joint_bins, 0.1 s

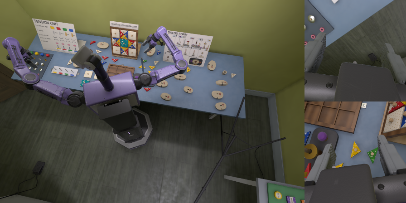R joints 114 90 72 103 -16 -99 -43, 443 -347 246, 6 70 -71, 100 -9 0, 73. L joints 129 54 42 49 -26 -115 -50, 549 572 289, 0 0 -100, -96 -27 0, 94. Torso joints 744. Base. Camera -462 -141 1331, 35 -10 -93, -30 -95 -1

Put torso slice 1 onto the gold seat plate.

128 128 128 128 128 128 128 198 128 128 128 127 128 128 128 255 128 134 128 128
